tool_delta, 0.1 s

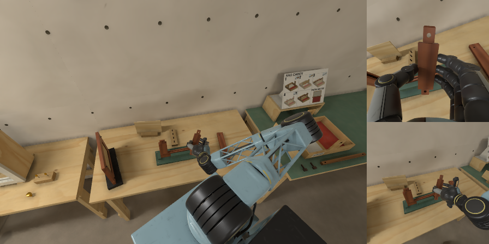R 88 988 688, -17 50 85, 95 31 1, 38, tips 0 -34 175, 30 28 178, 0 27 178, -30 27 178. Camera 1182, 0 74 67, 100 0 0

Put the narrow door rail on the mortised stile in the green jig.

R506505508504513490485t500521493i500489497m500487496r500489497
